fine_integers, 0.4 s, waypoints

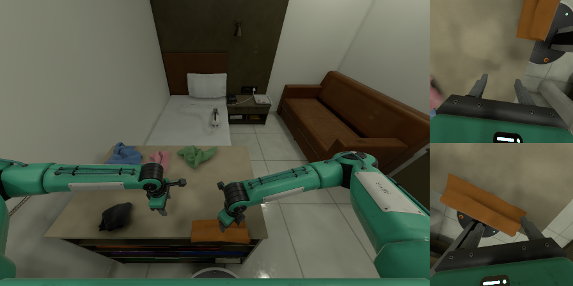R 359 -66 883, 0 0 -100, 64 -77 0, 86. L 413 208 913, 0 0 -100, -100 -2 0, 62. Base. Head 0 42. Camera 139 1 1519, 74 0 -67, 0 -100 0
35928,-6622,88281,-29555,-10613,-14,8572,41340,20802,91272,22468,-21945,30,6201,0,0,0,-4,7347

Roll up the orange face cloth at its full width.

34794,-9198,89092,-27053,-16432,-268,7972,39207,17058,90908,22680,-21962,314,6601,1,11,1,-4,7355
